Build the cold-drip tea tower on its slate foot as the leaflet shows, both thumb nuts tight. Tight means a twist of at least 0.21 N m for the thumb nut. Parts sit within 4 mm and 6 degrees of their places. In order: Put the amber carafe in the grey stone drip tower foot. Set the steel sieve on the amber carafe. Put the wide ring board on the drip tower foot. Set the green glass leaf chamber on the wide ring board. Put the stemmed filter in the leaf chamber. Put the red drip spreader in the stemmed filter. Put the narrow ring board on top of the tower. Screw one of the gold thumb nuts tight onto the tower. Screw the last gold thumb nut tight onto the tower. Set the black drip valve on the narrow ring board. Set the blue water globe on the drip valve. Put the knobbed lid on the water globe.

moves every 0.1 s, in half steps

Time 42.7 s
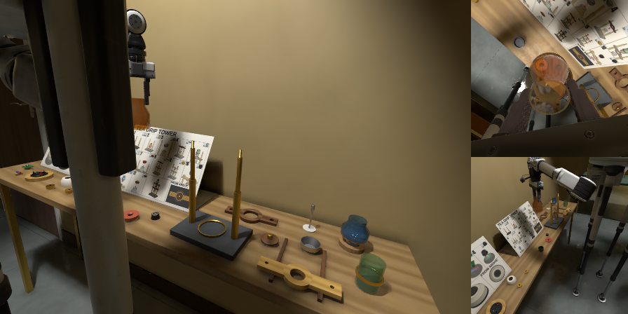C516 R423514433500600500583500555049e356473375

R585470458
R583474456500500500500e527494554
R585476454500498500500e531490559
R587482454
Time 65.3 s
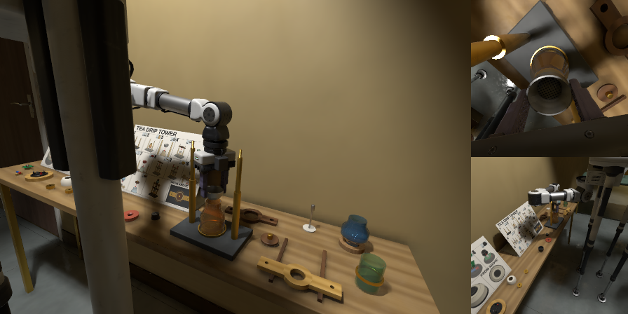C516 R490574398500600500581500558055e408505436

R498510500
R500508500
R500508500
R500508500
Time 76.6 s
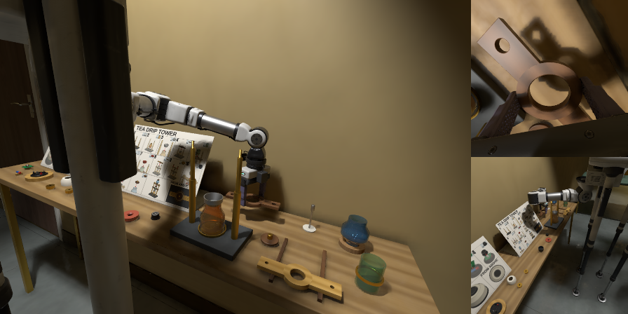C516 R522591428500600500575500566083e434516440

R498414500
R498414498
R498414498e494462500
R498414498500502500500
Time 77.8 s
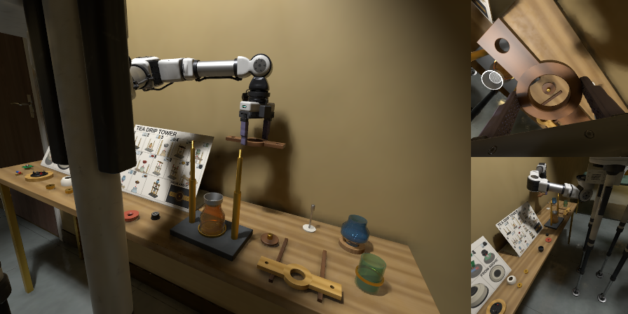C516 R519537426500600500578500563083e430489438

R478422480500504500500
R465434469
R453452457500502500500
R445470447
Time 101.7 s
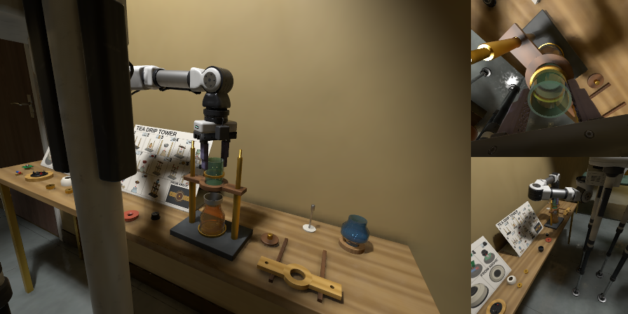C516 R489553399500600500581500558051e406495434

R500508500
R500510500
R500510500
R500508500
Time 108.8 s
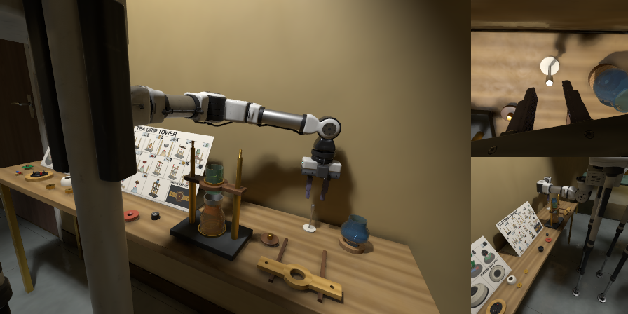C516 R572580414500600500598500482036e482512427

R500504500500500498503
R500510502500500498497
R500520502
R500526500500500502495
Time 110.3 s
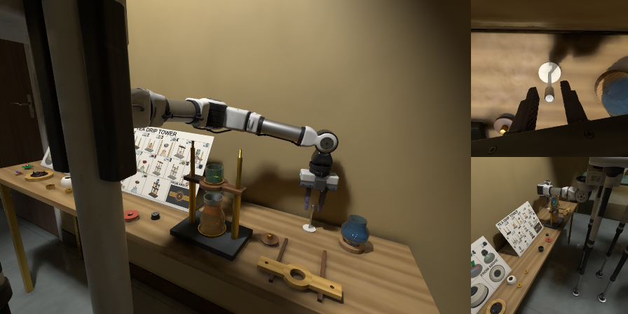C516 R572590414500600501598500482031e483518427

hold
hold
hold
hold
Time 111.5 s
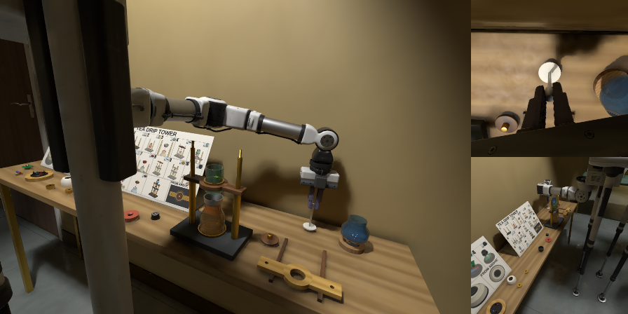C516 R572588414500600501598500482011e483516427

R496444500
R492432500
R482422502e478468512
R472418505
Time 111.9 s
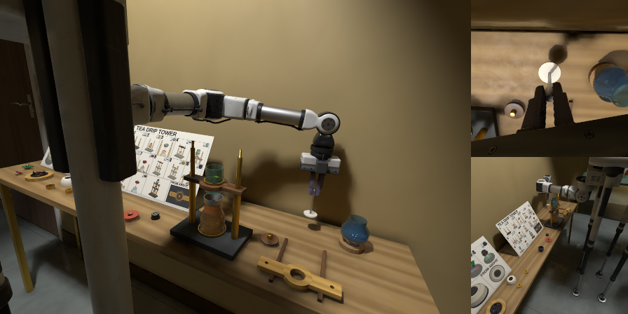C516 R570574414500600501598500482011e480510428

R456422507
R446428507
R436438507498500500500
R430444507
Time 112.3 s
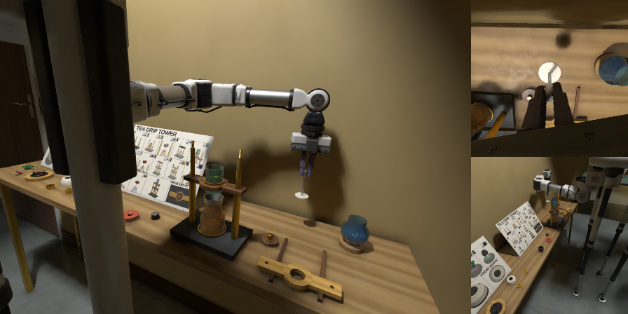C516 R559559416500600501598500482011e470502433

R426446507
R426446507
R428446507
R430446507
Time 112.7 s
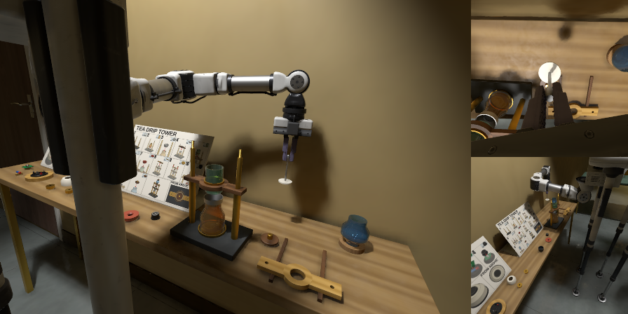C516 R544548417501600500598499482011e456496437

R428446509
R426446507
R426448503
R426452499
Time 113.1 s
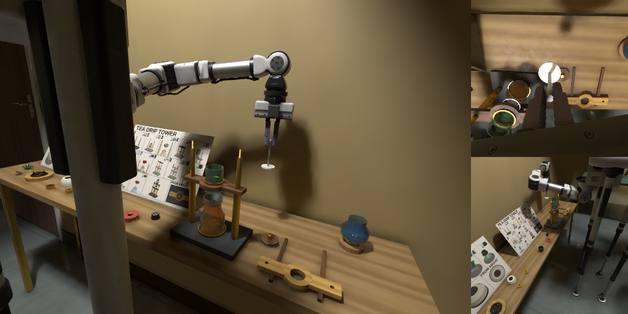C516 R529537418501600500598499482011e441491438

R424456493
R420460483
R419468473
R421476465e426464483
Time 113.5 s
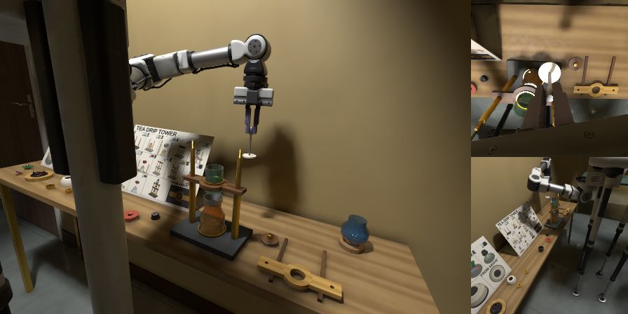C516 R513529415501600500598499482011e427488437

R425486457
R429494451
R435498451
R443500455
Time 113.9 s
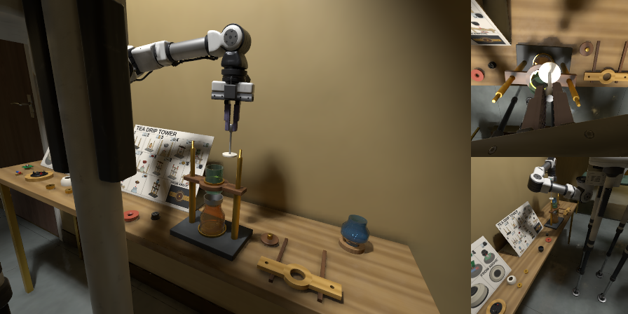C516 R498527406500600501598500482011e413484433

R451504461e462496487
R461508467
R474516478
R488524490
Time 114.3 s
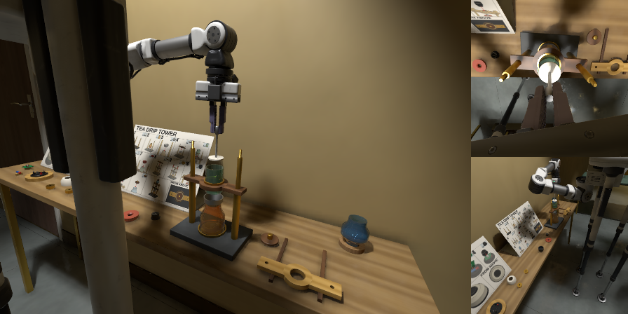C516 R490529399500600500598500482011e406484431

R498524498
R500516500
hold
R500502500
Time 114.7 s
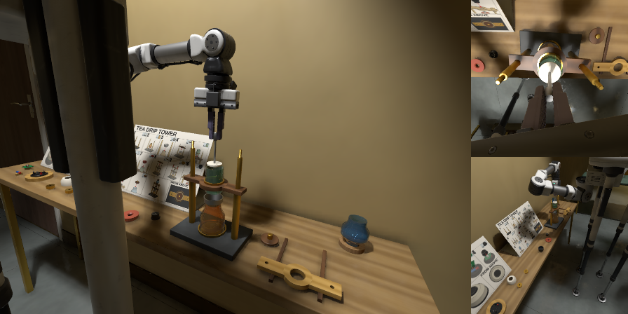C516 R489532398500600500598500482011e406485432

hold
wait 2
R502502500
R502506500
R502506500
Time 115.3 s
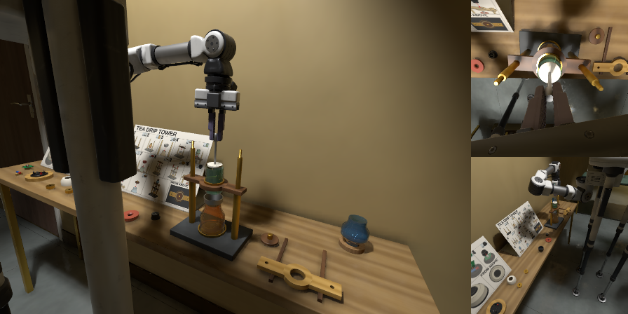C516 R490533398500600500598500482011e406486432

R500506500
R500504500
R500504500
R500504500
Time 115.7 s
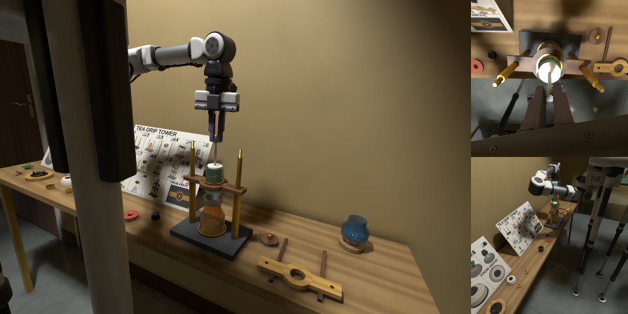C516 R490534398500600500598500482011e406486432

R500506500
R500506500
R500508500
R500508500
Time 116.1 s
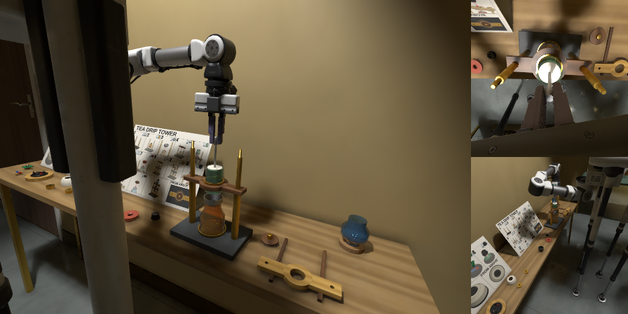C516 R490535398500600500598500482011e406487432

R500510500
R500512500
R500512500
R500512500
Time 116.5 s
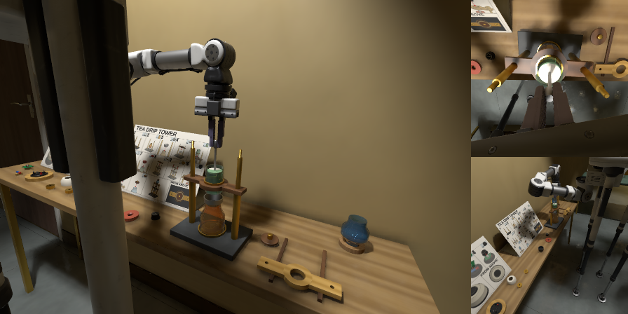C516 R490538399500600500598500482011e406488433

R500510500
R500510500
R500512500
R500512498
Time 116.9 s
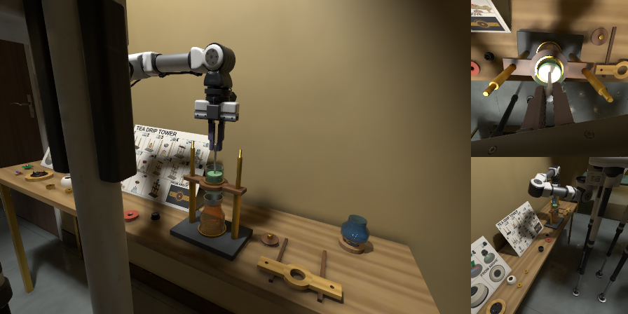C516 R490540398500600500598500482011e406489433

R498512500
R498512500
R500512500
R502512500
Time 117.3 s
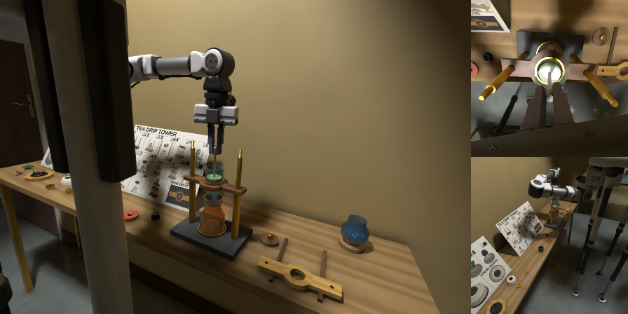C516 R490543398500600500598500482011e406490433

R500512500
R500510500
R500510500
R500512500
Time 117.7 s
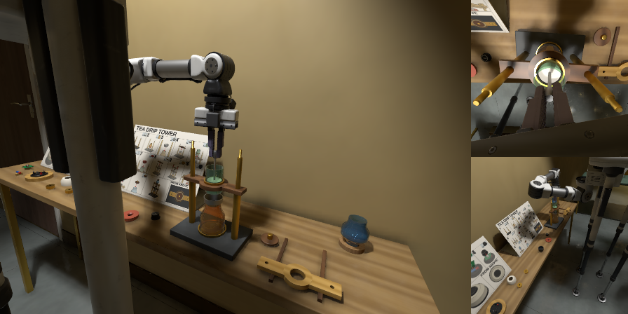C516 R490545398500600500598500482011e406491433

R500512500
R500512500
R500510500
R500510500
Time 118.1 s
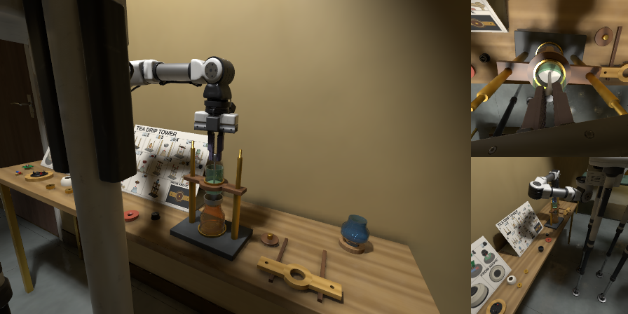C516 R490548398500600500598500482011e406492434

R500512500
R500512500
R500512500
R502510500
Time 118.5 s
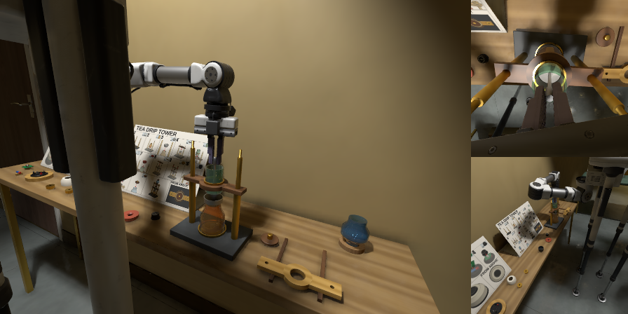C516 R490550398500600500598500482011e406493434

R500506500
R500504500
R500504500
R500504500
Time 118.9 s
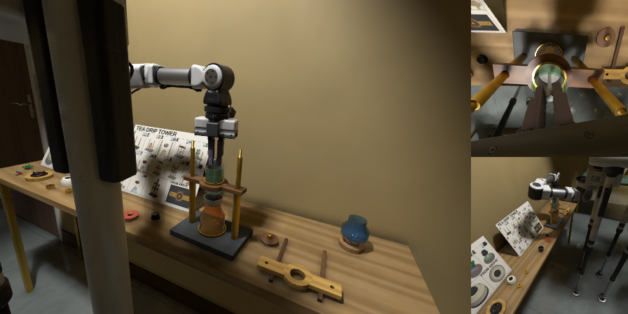C516 R490551398500600500598500482011e407494434

R500504500
hold
R500500500
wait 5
R500500500500500500519
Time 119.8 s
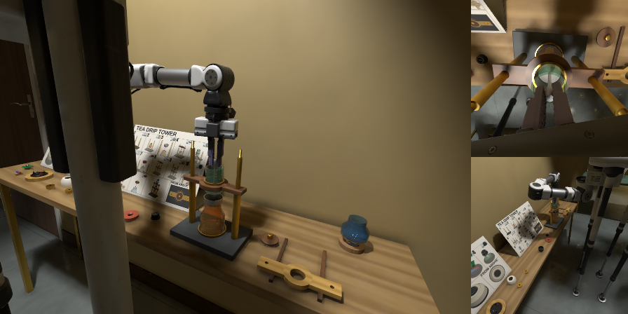C516 R490551398500600500598500482011e407494434

hold
hold
hold
hold
hold
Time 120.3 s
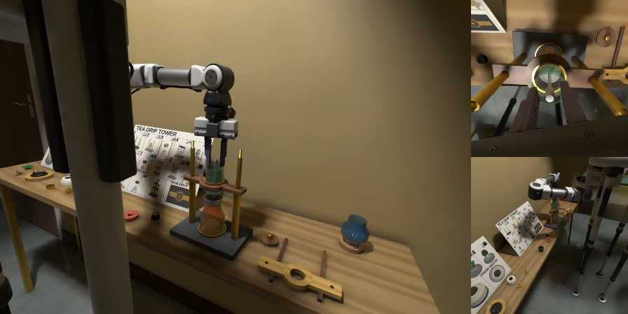C516 R490551398500600500598500482030e407494434

R500492500
R498484500
R498470500500500500504
R500456500500500500503
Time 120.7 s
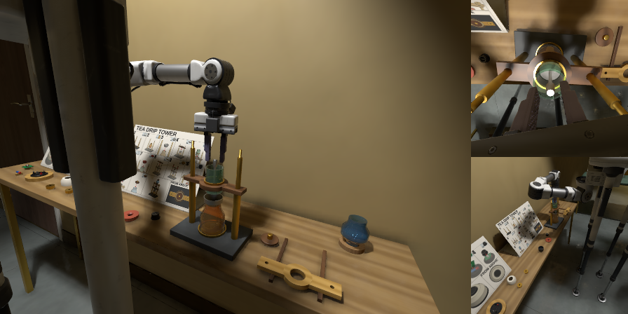C516 R490547398500600500598500482030e406493434

R500440500
R494430502500498500511
R470434513500496500500
R444448525500494500516
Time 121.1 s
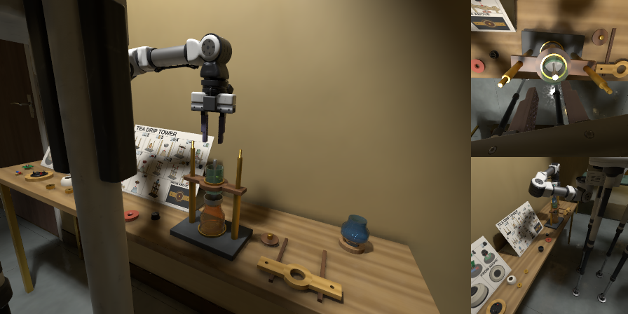C516 R486533400500600500599500484033e403487431

R423470533500492500500
R413490538500492500524e389500438
R409504538500492502500e387502426
R409512534500490502505e395508420
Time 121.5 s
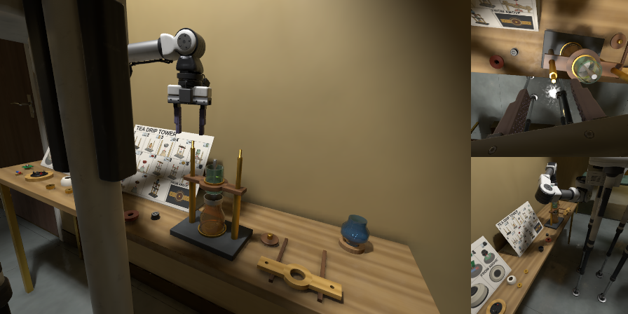C516 R468532407500600500599500489062e382488419

R409520530500490500500e402522416
R408524526500490500503e406506402
R408532518500492502500e416514400
R410536516500492502504
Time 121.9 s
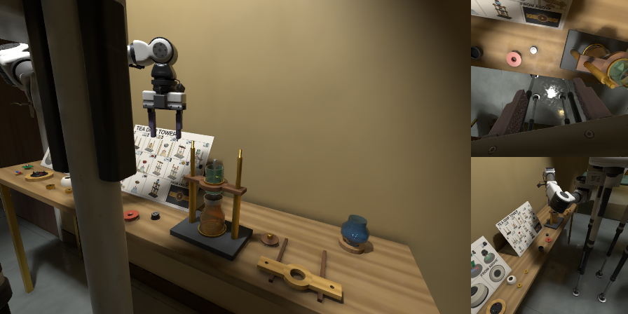C516 R449537412500600500600500496069e362492400

R412540516500492500500e436548405
R414542516500490500503e444520395
R416548514500490502500e454514397
R420552511500490502500
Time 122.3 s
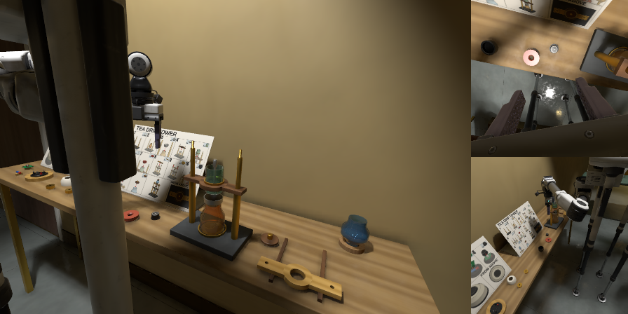C516 R431547415500600500600500503072e351499379

R430564511500492500500
R440574509502492500500
R456584507500492502500
R472590505500494502505
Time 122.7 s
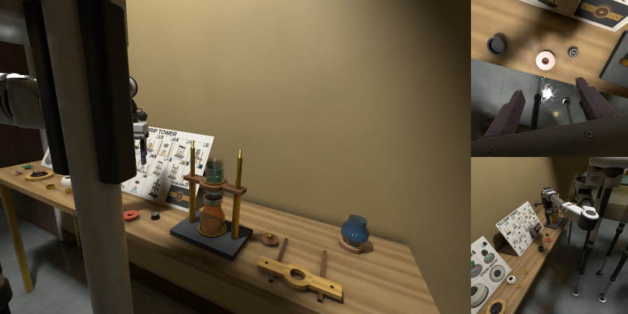C516 R420563416500600499600500509072e346510365

R486596500500494502500
R494596496502494500500
R498588494502494500497
R498580494
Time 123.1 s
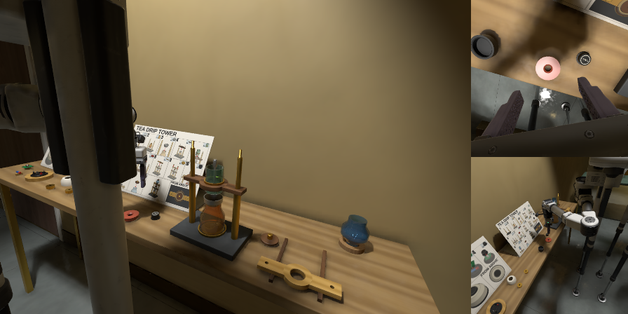C516 R419582416501600500599499512077e346519361

R498570496500496502500
R498560500
R498546500500498500500e502526492
R498536500502498500500
